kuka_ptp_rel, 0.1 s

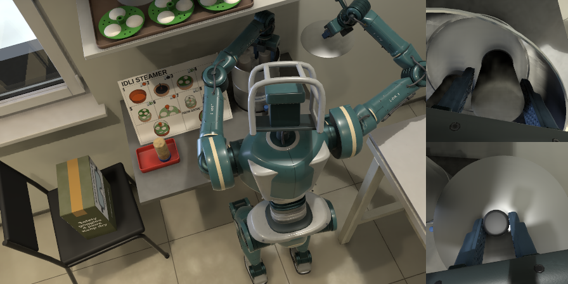R joints 114 71 -79 105 -81 91 -164, 465 -326 337, 47 18 -86, 37 -93 0, 31. L joints 102 -12 -86 43 -83 100 -162, 525 -89 222, 0 0 -100, -61 -79 0, 58. Torso joints 354. Base. Camera -614 245 1491, 53 -3 -84, -22 -97 -11

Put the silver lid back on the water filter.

R: GRIP(0.0)
L: PTP_REL {A1 -0.06, A2 0.17, A3 -0.02, A4 0.38, A5 0.01, A6 -0.03, A7 0.55}
L: GRIP(64.1)
